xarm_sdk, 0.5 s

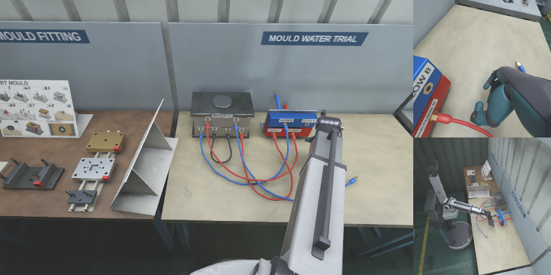R 660 -322 80, 45 27 -85, -18 -91 -38, 15, tips 17 24 104, 17 71 105, 7 36 86, -9 31 78, -18 32 70. Base. Camera 32 172 823, 66 1 -75, 2 -100 0
arm.set_servo_cartesian([659.5, -322.1, 79.8, -156.0, -20.9, -20.0])
arm.set_gripper_position(138)
arm.move_thumb(17.2, 23.8, 104.0)
arm.move_index(17.3, 71.4, 105.1)
arm.move_middle(6.7, 36.4, 86.0)
arm.move_ring(-8.9, 31.1, 78.0)
arm.move_little(-18.0, 32.1, 69.9)
base.move(0.0, 0.0, 0.0)

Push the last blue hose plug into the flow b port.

arm.set_servo_cartesian([578.0, -411.5, 72.3, -168.8, -21.3, -43.9])
arm.set_gripper_position(134)
arm.move_thumb(17.4, 23.4, 104.7)
arm.move_index(17.3, 71.2, 105.1)
arm.move_middle(6.6, 35.7, 86.1)
arm.move_ring(-8.9, 31.0, 77.4)
arm.move_little(-18.3, 32.6, 70.1)
base.move(-0.1, 0.0, 0.0)
